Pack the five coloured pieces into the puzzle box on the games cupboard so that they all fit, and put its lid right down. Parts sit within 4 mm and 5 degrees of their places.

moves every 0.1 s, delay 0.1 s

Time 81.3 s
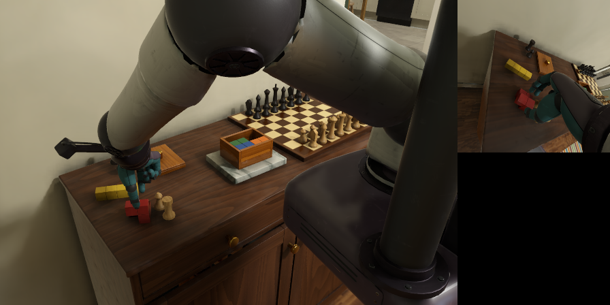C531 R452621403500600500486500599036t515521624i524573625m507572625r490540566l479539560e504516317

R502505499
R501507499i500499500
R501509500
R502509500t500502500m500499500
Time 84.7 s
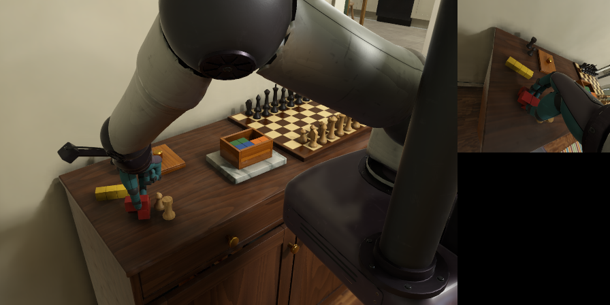C531 R452623404500600499486501599019t515529624i524563625m506563626r490542557l478541551e503516318

R502457501
R504456503
R512462509500498500500
R521470517500496500500
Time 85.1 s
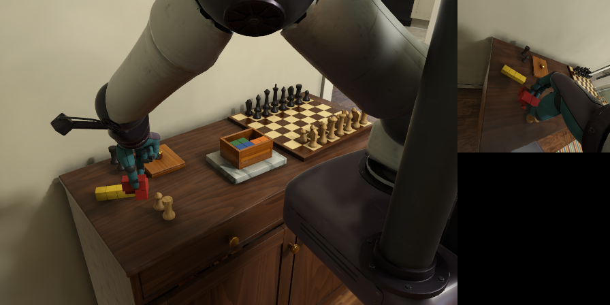C531 R452609404500600499486501599019t515529624i524563625m506563626r490542556l478541551e509507318

R529483524500493500500
R533492529500493500500
R535499529501492500500
R535501530501493500500
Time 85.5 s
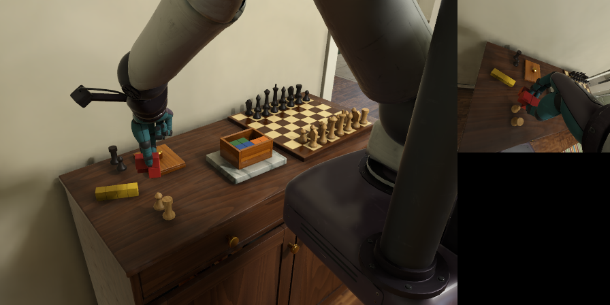C531 R460602412500600499480501598019t515529624i524563625m506563626r490542556l478541551e514497325

R535502530501492500500
R534501531500493500500
R534500531500492500500
R535499530500493500500
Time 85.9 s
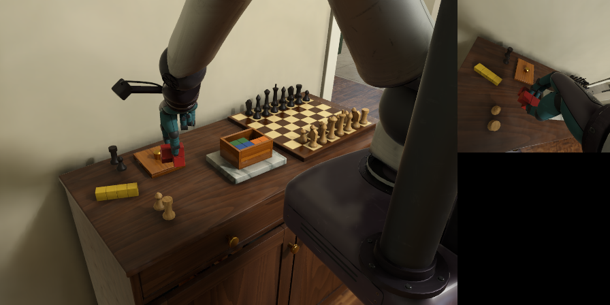C531 R471602423500600500471501596019t515529624i524563625m506563626r490542556l478541551e516490337

R535499529500493500500
R536500530500493500500
R535500531500492501500
R535500531500492501500
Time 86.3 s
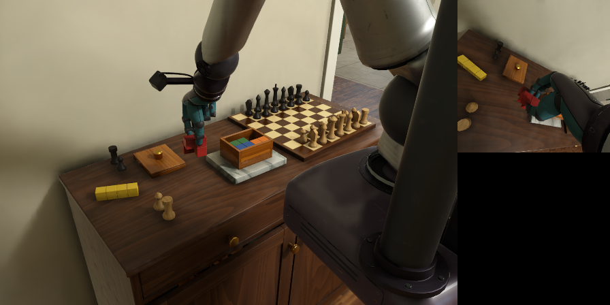C531 R483602433501600499463501593019t515529624i524563625m506563626r490542556l478541551e522482355

R534499531500492501500
R534499530500493500500
R534500530501493500500
R534501530501493500500
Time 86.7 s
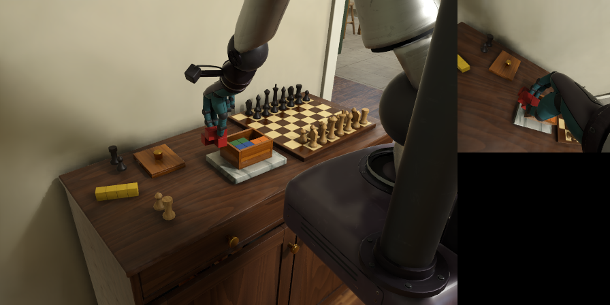C531 R494603444500600499454501589019t515529624i524563625m506563626r490542556l478541551e534477374

R534501530500493500500
R535502530500493500500
R536502531500495500500
R536503531500496501500
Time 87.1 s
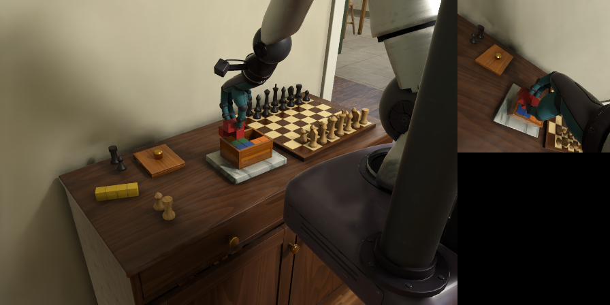C531 R505603455501600499446501584019t515529624i524563625m506563626r490542556l478541551e548476389

R531505527
R525507521
R516509512
R508509505
